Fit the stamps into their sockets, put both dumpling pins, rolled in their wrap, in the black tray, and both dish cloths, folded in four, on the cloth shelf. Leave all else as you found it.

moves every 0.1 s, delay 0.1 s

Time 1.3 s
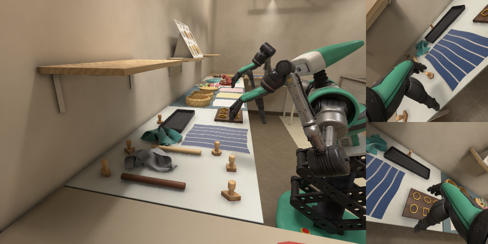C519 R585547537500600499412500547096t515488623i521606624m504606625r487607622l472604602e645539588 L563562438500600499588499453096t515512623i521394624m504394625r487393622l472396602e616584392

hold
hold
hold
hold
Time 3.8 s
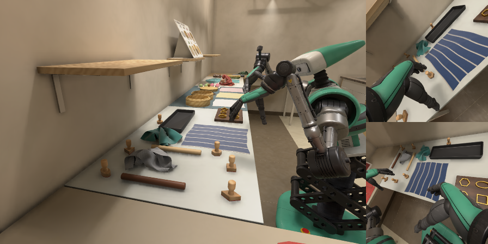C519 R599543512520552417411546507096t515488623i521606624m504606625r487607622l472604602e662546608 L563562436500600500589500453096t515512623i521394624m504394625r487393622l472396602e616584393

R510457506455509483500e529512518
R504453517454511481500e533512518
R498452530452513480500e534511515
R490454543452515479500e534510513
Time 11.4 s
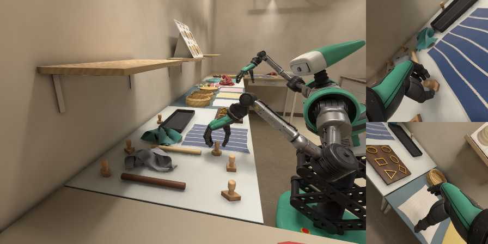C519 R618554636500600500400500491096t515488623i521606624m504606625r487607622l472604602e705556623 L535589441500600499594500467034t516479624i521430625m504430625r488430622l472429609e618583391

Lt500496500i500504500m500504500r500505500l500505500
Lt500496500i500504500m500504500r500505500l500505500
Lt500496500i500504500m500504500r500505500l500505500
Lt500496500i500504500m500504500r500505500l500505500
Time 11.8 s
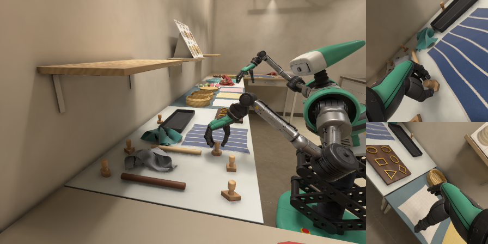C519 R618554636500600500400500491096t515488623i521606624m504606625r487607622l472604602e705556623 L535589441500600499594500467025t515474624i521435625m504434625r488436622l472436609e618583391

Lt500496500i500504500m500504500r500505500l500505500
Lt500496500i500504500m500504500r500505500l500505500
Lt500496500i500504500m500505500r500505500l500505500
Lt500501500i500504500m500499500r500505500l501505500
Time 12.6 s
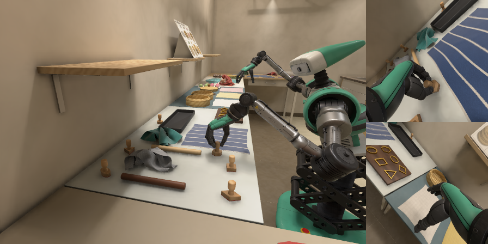C519 R618554636500600500400500491096t515488623i521606624m504606625r487607622l472604602e705556623 L535589441500600499594500467015t515469624i521441625m504439626r488446622l472445609e618583391

Lt501482494i499509496m500507497
L500498500m501508496
L500495500m501509496
L500489500
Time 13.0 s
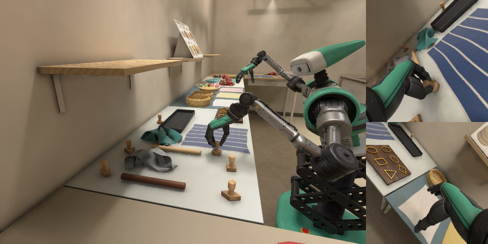C519 R618554636500600500400500491096t515488623i521606624m504606625r487607622l472604602e705556623 L535589441500600499594500467012t516467624i521442624m503438626r488445622l473443609e618583391

L500484501
L501479501
L501476501
L502474504501501500500
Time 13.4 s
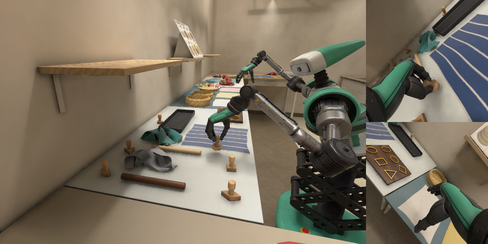C519 R618554636500600500400500491096t515488623i521606624m504606625r487607622l472604602e705556623 L535581441500600499594500467012t516467624i521442624m504438626r488445622l473443609e616578390

L503477509500502500500
L504483517500503500500
L506489526500505500500
L508493534500507500500
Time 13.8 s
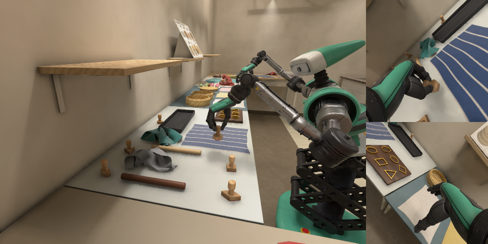C519 R618554636500600500400500491096t515488623i521606624m504606625r487607622l472604602e705556623 L537573447500600499593499463012t516467624i521442624m504438626r488445622l473443609e614569390

L511497540500508500500t500483494
L512499542501508500500t500480493i499509497m501510496
L513499543501509500500t500478491i499511496m501511495
L511499543501509501500t501476490e495464509
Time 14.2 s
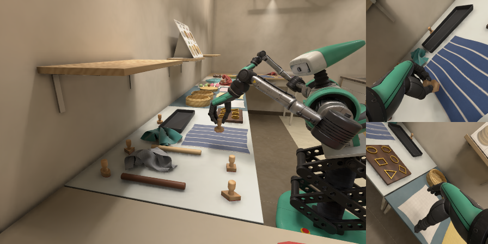C519 R618554636500600500400500491096t515488623i521606624m504606625r487607622l472604602e705556623 L541572464500600499588499452011t516466624i521442624m504438626r488445622l473443609e612555390

L510499543501509501500m501512495e493464514
L509500544501509500500t501477491e492463518
L509499545501508500500
L510498544501508500500
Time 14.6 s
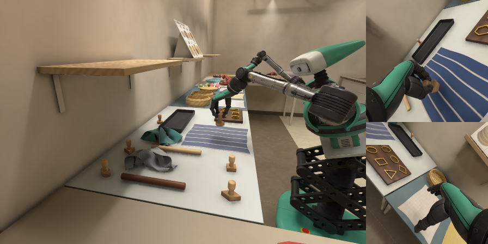C519 R618554636500600500400500491096t515488623i521606624m504606625r487607622l472604602e705556623 L545572483500600498581499441011t516466623i521442625m504438626r488445622l473443609e610537396

L511497543501509500500
L511498543501509500500
L511499544501509500500
L511499545501508500500
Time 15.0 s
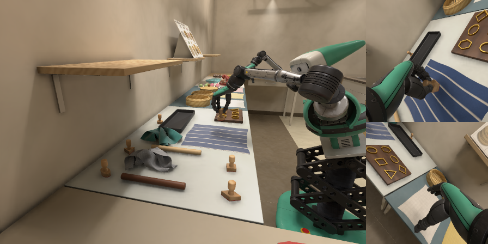C519 R618554636500600500400500491096t515488623i521606624m504606625r487607622l472604602e705556623 L550571502500600498573499431011t516466623i521442625m504438626r488445622l473443609e605524408

L511499546501508501500
L510499546501509501500t500478491m501513494
L511498545501509500500
L511498544501509500500e486499532
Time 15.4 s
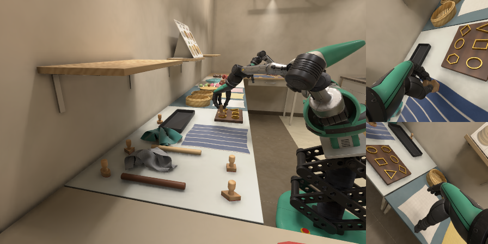C519 R618554636500600500400500491096t515488623i521606624m504606625r487607622l472604602e705556623 L554571522500600498563499423011t516466623i521442625m504438626r488445622l473443609e601516422

L511499544501509500500e482509529
L511500542501508500500e480515529
L511499540501508500500e482515529
L509501536501507500500e485515527
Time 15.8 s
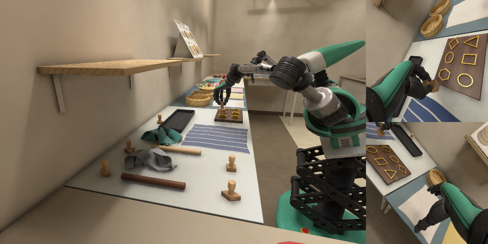C519 R618554636500600500400500491096t515488623i521606624m504606625r487607622l472604602e705556623 L559570541500600498553499415011t515466623i521442625m504437626r488445622l473443609e593518436

L507506530501506501500e488514524
L504514519e492512514
L503517508501501500500t499482493i500509497
L502517501t499484494i500508497m501512494
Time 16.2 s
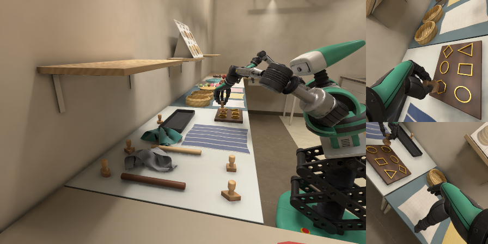C519 R618554636500600500400500491096t515488623i521606624m504606625r487607622l472604602e705556623 L561574552499600499547499412011t515466623i521442625m504437626r488445622l473443609e588524446

L501513500t498486495i500506497e496508498
L501510500t499486495i499506498e495510499
L500506500i499505498e496508500
Le498504500
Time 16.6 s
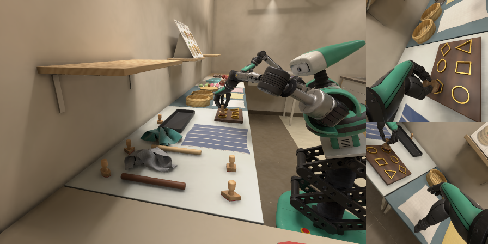C519 R618554636500600500400500491096t515488623i521606624m504606625r487607622l472604602e705556623 L562580552499600499546500411011t515467624i521443624m504438625r488445622l473443609e586527447

hold
hold
L500500500
L501501501
L502502501500500501500
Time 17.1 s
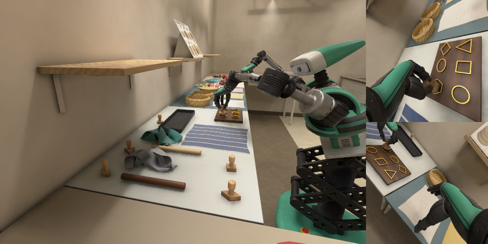C519 R618554636500600500400500491096t515488623i521606624m504606625r487607622l472604602e705556623 L561580552499600499547500411011t515467624i521443624m504438625r488445622l473443609e586528446

L502502501
L502501500500499501500
L501502500500499501500
L501503500
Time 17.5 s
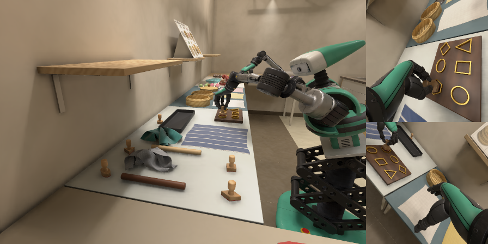C519 R618554636500600500400500491096t515488623i521606624m504606625r487607622l472604602e705556623 L562581552498600499547500412011t515467624i521443624m504438625r488445622l473443609e586528447

L501505500500500501500
L500505500
L500505500
L500505500
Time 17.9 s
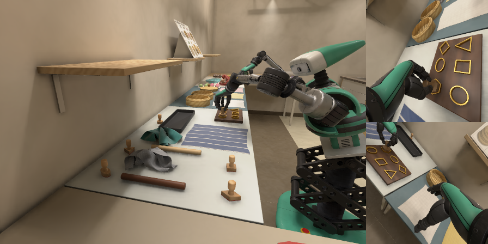C519 R618554636500600500400500491096t515488623i521606624m504606625r487607622l472604602e705556623 L562583553497600499547501412011t515467624i521443624m504438625r488445622l473443609e586528447

L500504500
L499503500
L499503499t500482493m501512494
L499503499t501479492i499507498m501513494
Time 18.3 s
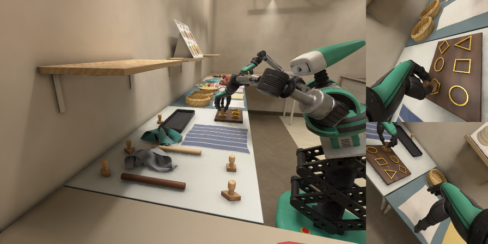C519 R618554636500600500400500491096t515488623i521606624m504606625r487607622l472604602e705556623 L562585553497600500547501412011t515467624i521444624m504438625r488445622l473443609e586529447

Lt501476491i499508497
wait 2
L498502500
L498501500
L499499500
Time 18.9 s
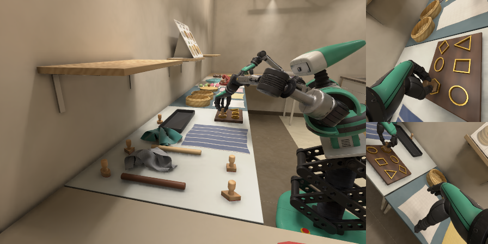C519 R618554636500600500400500491096t515488623i521606624m504606625r487607622l472604602e705556623 L562585553497600500547501412011t515467624i521444624m504438625r488445622l473443609e586529447

L499498500
L500497500
L501497500t501480493i499506498
L501497500500500500500t500486495i500504499m501512494
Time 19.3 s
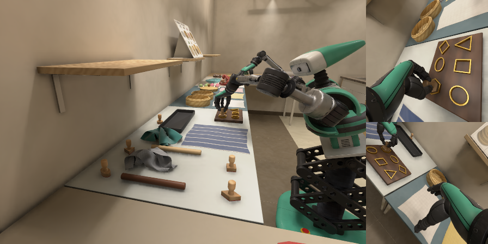C519 R618554636500600500400500491096t515488623i521606624m504606625r487607622l472604602e705556623 L562584553497600499547501412011t515466624i521444624m504438625r488445622l473443609e586528447

hold
hold
L500500500t500485495
hold
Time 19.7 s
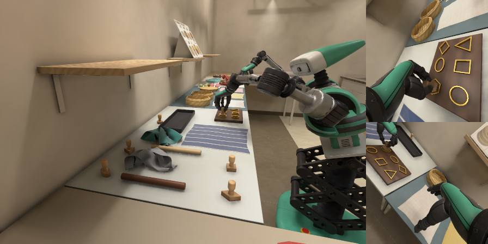C519 R618554636500600500400500491096t515488623i521606624m504606625r487607622l472604602e705556623 L562584553497600499547501412011t515467624i521443624m504438625r488445622l473443609e586528447

L500501500
L500502500
L500503499
L500504499
L500505499
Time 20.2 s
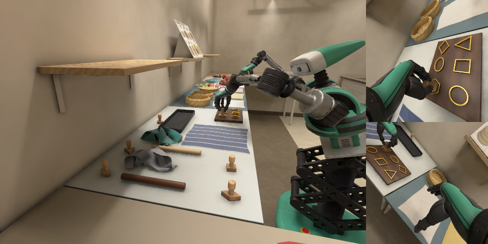C519 R618554636500600500400500491096t515488623i521606624m504606625r487607622l472604602e705556623 L562585553497600499547501412011t515467624i521444624m504438625r488445622l473443609e586528447

L499506499t500483494
L499507499t501480493i499506498m501513494
Lt501478492i499507497
Lt501476491i499508497m501514494
L498506500
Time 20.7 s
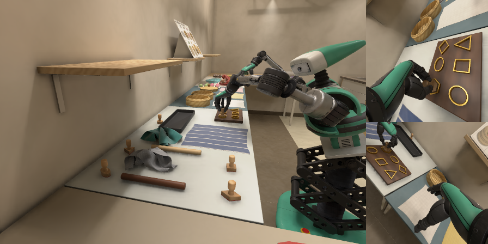C519 R618554636500600500400500491096t515488623i521606624m504606625r487607622l472604602e705556623 L562585553497600500547501412011t515467624i521444624m504439624r488445622l473443609e586529447

hold
L499506499
hold
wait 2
L499504499
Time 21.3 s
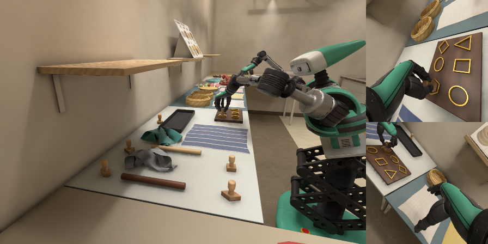C519 R618554636500600500400500491096t515488623i521606624m504606625r487607622l472604602e705556623 L562585553497600500547501412009t518466624i521445624m504439624r488445622l473443609e586529447

L499502499t497478491i499505498
L498500499
L498498499
L499497499
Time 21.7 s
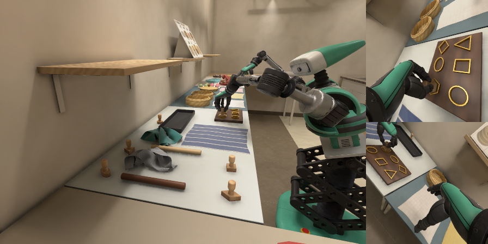C519 R618554636500600500400500491096t515488623i521606624m504606625r487607622l472604602e705556623 L562585553497600499547501412007t518464623i520446624m504439625r488445622l473443609e586529447

L500497500t502484493i500509496m500503500r500502500l500502500
Li500511496r500503500l500503500
L501498500t500509505i501497502m499494505l500502500
Lt500506504i500500501m499499503r500503500l500503500
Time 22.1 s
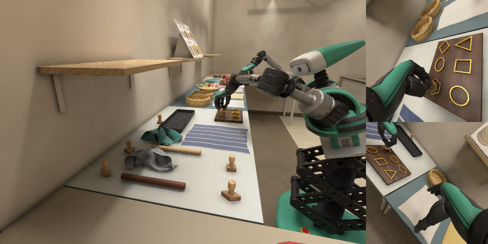C519 R618554636500600500400500491096t515488623i521606624m504606625r487607622l472604602e705556623 L562584553497600499547501412000t515454620i521446624m505447622r488447622l472445609e586528447

Lt500504503i500502501m499500502
Lt500498501m500504500
Lt500505500i500497500m500496500r500493500l500493500
Lt500511500i500490500m500490500r500486501l500488500
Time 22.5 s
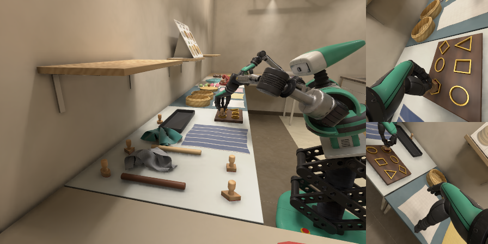C519 R618554636500600500400500491096t515488623i521606624m504606625r487607622l472604602e705556623 L562584553497600499547501412000t515459624i521446625m504447625r488449622l472447609e586528447

Lt500517500i500485500m500484500r500481501l500483500
Lt500519500i500482500m500483500r500482499l500486500
Lt500518500i500482500m500482500r500489499l500484500
Lr500489499l500486500
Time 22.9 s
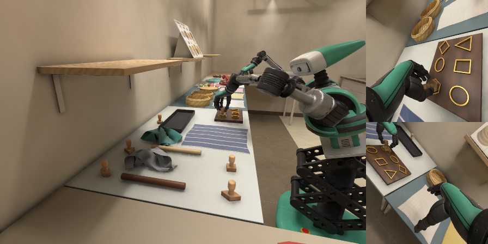C519 R618554636500600500400500491096t515488623i521606624m504606625r487607622l472604602e705556623 L562584553497600499547501412033t515477624i521429625m504429625r487428622l472429609e586528447

Lt500507500l500491500
hold
hold
hold
hold
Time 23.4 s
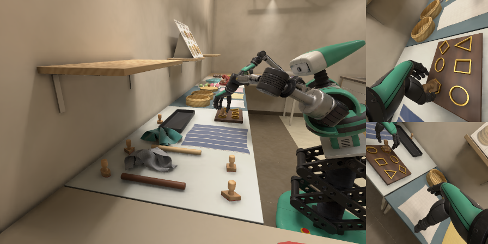C519 R618554636500600500400500491096t515488623i521606624m504606625r487607622l472604602e705556623 L562584553497600499547501412052t515487624i521420625m504420625r487420622l472418610e586528447

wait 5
L500500499
L500499498501500499500
L499499498503499499500
L499499497505498499500
L499498496506498498500
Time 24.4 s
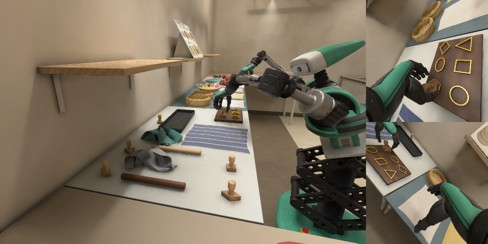C519 R618554636500600500400500491096t515488623i521606624m504606625r487607622l472604602e705556623 L562584552498600502548503412052t515487624i521420625m504420625r487420622l472418610e586529446

L499498496507498497500
L498498495508498497500
L498499495508498497500
L498499495508497497500
